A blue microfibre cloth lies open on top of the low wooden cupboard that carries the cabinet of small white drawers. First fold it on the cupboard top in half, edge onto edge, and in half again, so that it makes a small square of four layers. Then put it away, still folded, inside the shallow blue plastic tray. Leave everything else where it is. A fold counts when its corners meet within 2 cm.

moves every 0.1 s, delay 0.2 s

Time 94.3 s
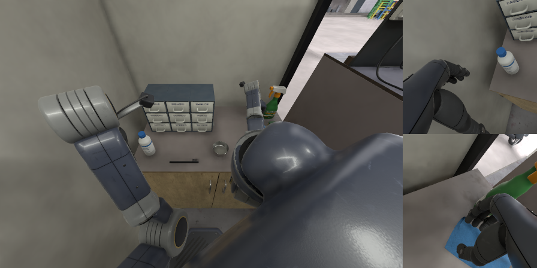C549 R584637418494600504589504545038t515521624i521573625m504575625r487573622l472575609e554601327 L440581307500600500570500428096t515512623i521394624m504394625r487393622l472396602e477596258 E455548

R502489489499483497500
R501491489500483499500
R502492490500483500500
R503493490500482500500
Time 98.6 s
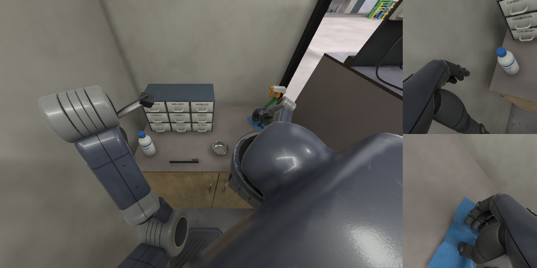C549 R590647404504600500470501595029t515525624i521570625m504568625r487567622l472570609e567607311 L440581307500600500570500428096t515512623i521394624m504394625r487393622l472396602e477596258 E455548

Ri500496500m500495500r500494500l500495500
Rt500504500i500496500m500495500r500494500l500494500
Rt500504500i500496500m500494500r500494500l500494500
Rt500504500i500496500m500494500r500494500l501494500
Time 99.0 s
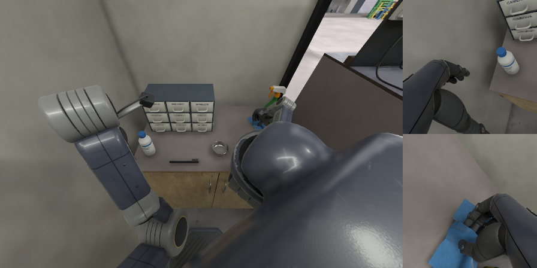C549 R590647404504600500470501595020t515528624i521564625m504561626r487558622l472563609e567607311 L440580307500600500570500428096t515512623i521394624m504394625r487393622l472396602e477596258 E455548

R500504498t500505500i500496500m500494499r501494500l501494500
Rt500505500i500496500m500494499r501494500l500494500
Rt500505500i500497501m500495500r500494499l500495500
Rt500506500i500496500m500496500l500494500
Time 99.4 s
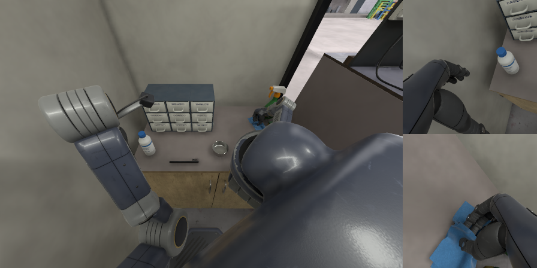C549 R590647404504600500470501595009t515532624i521560625m504554625r488551622l472555609e567607312 L440580307500600500570500428096t515512623i521394624m504394625r487393622l472396602e477596258 E455548

Rt500506500i500496500m500495500
R500504497t500506500i500495500m500495500r500499500
Rt500507500
R500504498i500495500
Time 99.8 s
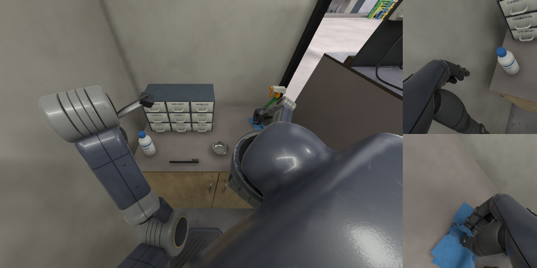C549 R590647405504600500470501595001t515536625i521555625m504550626r487547621l472550610e567607312 L440581308500600500570500428096t515512623i521394624m504394625r487393622l472396602e477596258 E455548

Rt500503499i500494499
Ri500493498
Rt501514495m501495497
Rt503531488i499486494m501491495
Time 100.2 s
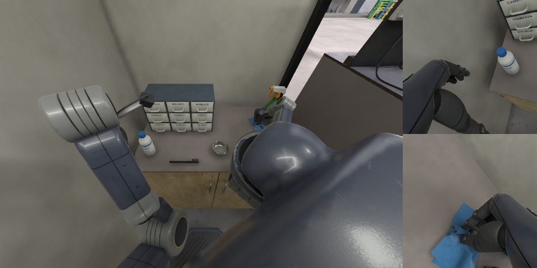C549 R590647405504600500470501595000t515537626i521553626m504549627r487547621l472549609e567607312 L440581308500600500570500428096t515512623i521394624m504394625r487393622l472396602e477596258 E455548

R500504497t505544478i498479490m501487493
Rt506546474i497477488m501486492
hold
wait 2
R500494499500500501500t504538480i498480490m501487493
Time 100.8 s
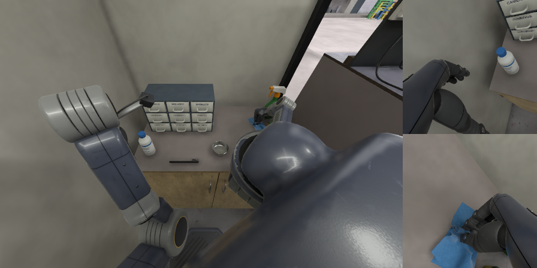C549 R590647404504600500470501595000t516539625i521552626m504550627r487547621l472549609e567607311 L440580308500600500570500428096t515512623i521394624m504394625r487393622l472396602e477596258 E455548

R499489498500500503500t503533485i498483492m501489494
R497481500502500503500t502529488i499486494m501490495
R495474501503501503500t501525490i497487495m501491496
R491472504504503503500t499523491i494489496m498491496
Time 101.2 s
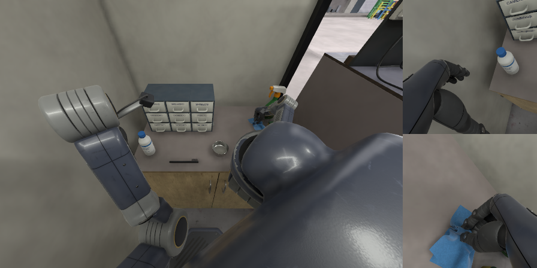C549 R589644404501600500470500595000t518540625i525552626m506550627r487547621l472549609e567607311 L440580307500600500570500428096t515512623i521394624m504394625r487393622l472396602e476596258 E455548

R487474507505505502500t500521492i496489496m500492496
R480478512506506502500t500520493
R474481516507507502500i498489496m501493496
R472488518507508502500t500519493i498490496
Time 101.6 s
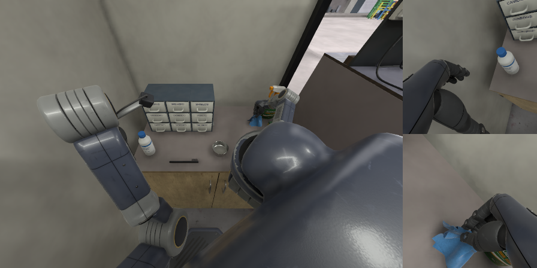C549 R583631409498600508476491597000t516540626i522553626m504549627r487547621l472549609e566608312 L440580307500600500570500428096t515512623i521394624m504394625r487393622l472396602e476596258 E455548

R474494518508509502500
R477501519509510501500
R481505518509510501500t500518493
R489504511506506501500
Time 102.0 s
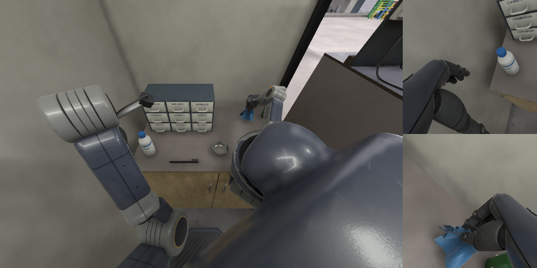C549 R573628417497598519488481597000t516540626i522553626m504550627r487547621l472549609e561611313 L440580307500600500570500428096t515512623i521394624m504394625r487393622l472396602e477596258 E455548

R496500503502502500500
R500499499t500518494
hold
Rm500493497
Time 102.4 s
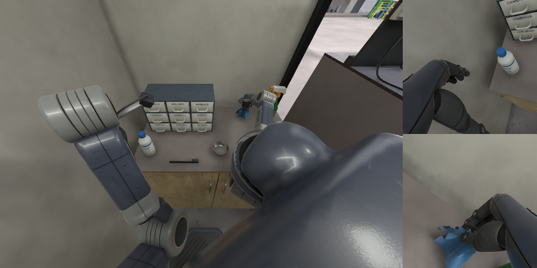C549 R569630421498597525496475597000t516540625i522553626m504549627r487547621l472549609e557613312 L440580307500600500570500428096t515512623i521394624m504394625r487393622l472396602e477596258 E455548

hold
hold
hold
hold
hold
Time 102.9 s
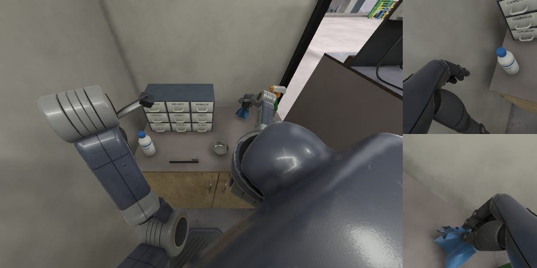C549 R569630421498597525495475597000t516540626i521553626m503549627r487547621l472549609e557614312 L440580307500600500570500428096t515512623i521394624m504394625r487393622l472396602e477596258 E455548

hold
R500499502508501500500i499490496
R500499506516502500500e495513485
R500501505518503501500
R500501502517503501500
R499502498513504500500t501517494
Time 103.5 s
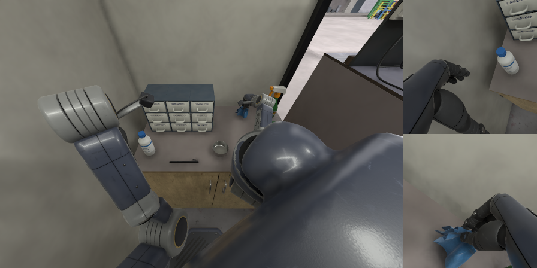C549 R569630423499593536497464593000t516540626i522554626m503549627r487547621l472549609e555616309 L440580307500600500570500428096t515512623i521394624m504394625r487393622l472396602e477596258 E455548

R499502494509505500500
R498504486505505500500
R498506478502505500500
R499506475
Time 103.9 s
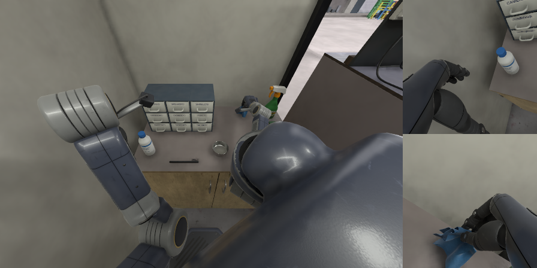C549 R569631423502584555503445584000t516541626i522554626m503549627r487547621l472549609e549624300 L440580307500600500570500428096t515512623i521394624m504394625r487393622l472396602e477596258 E455548

R499506476499501500500
R499508478498500500500
R498509479497499500500
R498509479496499500500
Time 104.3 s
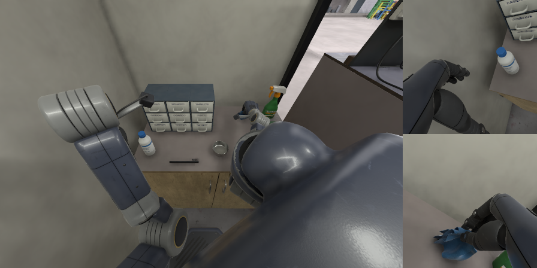C549 R569634415504583555506445583000t516541626i522554626m503549627r487547621l472549609e545627293 L440580307500600500570500428096t515512623i521394624m504394625r487393622l472396602e477596258 E455548

R499508479496500500500
R499509478496500500500
R499510479496500501500
R499509481496500501500
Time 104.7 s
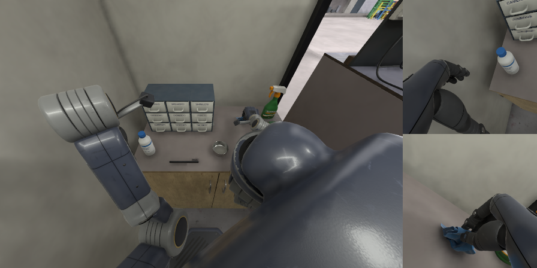C549 R568639404504586550506450586000t516541626i522554626m503549627r487547621l472549609e541630285 L440580307500600500570500428096t515512623i521394624m504394625r487393622l472396602e477596258 E455548

R499508483496500500500
R499507485496500500500
R500506488497500500500
R500504492
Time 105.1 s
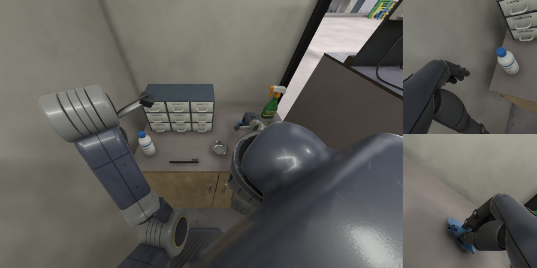C549 R567643397503589545506455589000t516541626i522554626m503549627r487547621l472549609e538631282 L440580307500600500570500428096t515512623i521394624m504394625r487393622l472396602e477596258 E455548

hold
hold
hold
Rt500514495i499492497m502496497r500502500l500501500
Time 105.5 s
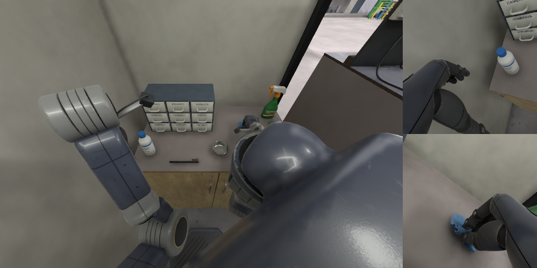C549 R567645394503590543506457590000t516541626i522554626m503549627r487547621l472549609e536632280 L440580307500600500570500428096t515512623i521394624m504394625r487393622l472396602e477596258 E455548

Rt500503497i499500498m501504498r500509501l499506500
Rt499491499i499512501m501510498r499515501l499514501
Rt499486499i499512499m500515499r500518501l500515500
Rt499485500i500512500m500515500r501511500
Rt500492500i500504499m500509500r501506499l501506499
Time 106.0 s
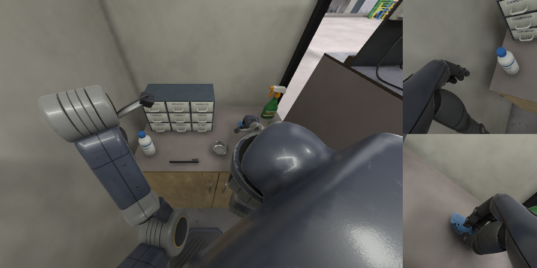C549 R567645394503590543506457590005t516538624i521560626m504556625r487558622l471559610e537632280 L440580307500600500570500428096t515512623i521394624m504394625r487393622l472396602e477596258 E455548

Rt500498500m500503500l500505500
Rl500503500
R500495497499500501500m500499500
R500489495498500501500
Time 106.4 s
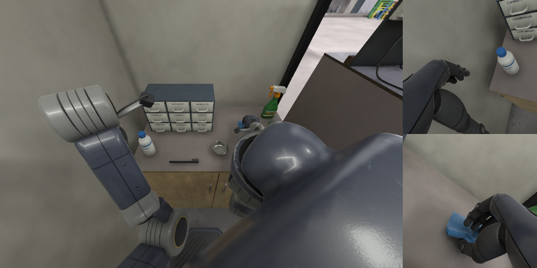C549 R567645394503590543506457590025t515527624i521567625m504567625r488566621l472568609e537632280 L440580307500600500570500428096t515512623i521394624m504394625r487393622l472396602e477596258 E455548

R500484494496500500500
R500484494495500500500
R500485495494502501500
R501485496492506501500
